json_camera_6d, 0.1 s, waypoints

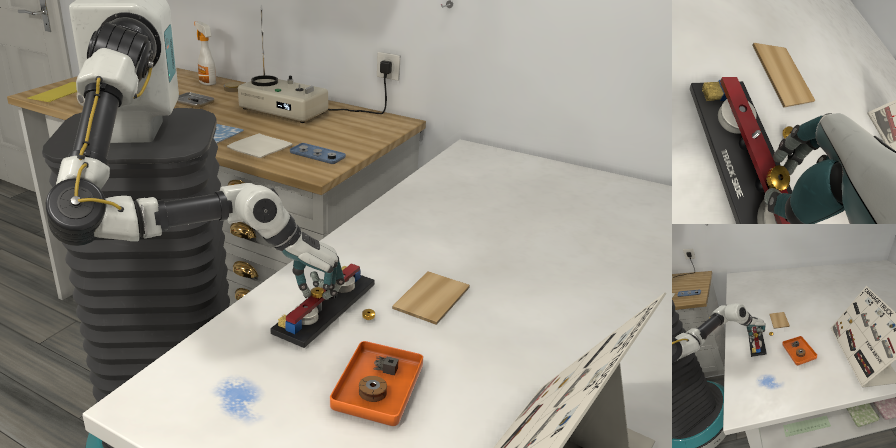R -36 131 1379, 0 88 47, 100 -4 8, 25, tips 15 27 124, 24 70 125, 6 63 125, -10 40 66, -21 39 59. Base. Camera 825, 1 -88 -47
{"arm": {"position": [-0.036, 0.131, 1.379], "rotation": [-0.086, -0.470, 0.878, 0.996, -0.036, 0.078], "gripper": 0.025, "thumb": [0.015, 0.027, 0.124], "index": [0.024, 0.070, 0.125], "middle": [0.006, 0.063, 0.125], "ring": [-0.010, 0.040, 0.066], "little": [-0.021, 0.039, 0.059]}, "base": [0.000, 0.000, 0.000]}

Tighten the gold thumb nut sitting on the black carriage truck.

{"arm": {"position": [-0.037, 0.130, 1.379], "rotation": [-0.079, -0.472, 0.878, 0.997, -0.034, 0.071], "gripper": 0.001, "thumb": [0.017, 0.046, 0.118], "index": [0.023, 0.060, 0.123], "middle": [0.005, 0.054, 0.121], "ring": [-0.010, 0.040, 0.063], "little": [-0.020, 0.039, 0.057]}, "base": [0.000, 0.000, 0.000]}
